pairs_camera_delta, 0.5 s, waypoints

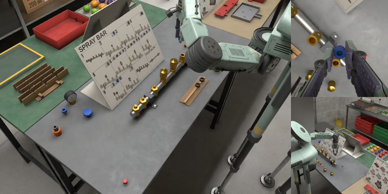R 170 -292 1170, -1 66 75, -24 -73 64, 21. Base. Camera 830, 0 -67 -75

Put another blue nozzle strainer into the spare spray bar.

position x=+7 y=+51 z=-39 rotation rx=-0.4 ry=-0.9 rz=-1.2 grip=-5 | base forward=+0 left=+0 turn_left=+0.0
